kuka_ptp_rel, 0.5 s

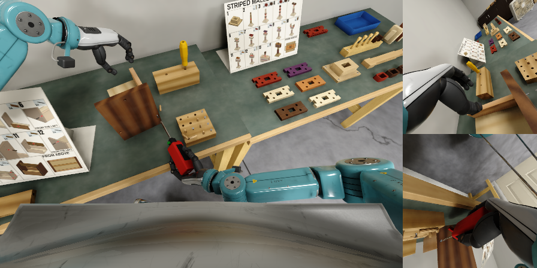R joints 38 26 -101 106 -37 -34 -52, 329 71 856, 85 52 0, -37 60 -71, 36, tips 16 21 124, 22 71 125, 4 73 125. L joints 52 50 -39 98 72 -62 -12, 549 242 1040, 13 -8 -99, -73 67 -15, 45, tips 15 -17 124, 21 -77 126, 4 -77 125. Torso joints 372. Base. Head 0 62. Camera 112 0 1409, 47 0 -88, 0 -100 0

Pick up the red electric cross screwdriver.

R: GRIP(21.2)
L: PTP_REL {A1 5.75, A2 -7.02, A3 -4.52, A4 -11.27, A5 -1.94, A6 -1.51, A7 -14.47}
L: GRIP(44.2)
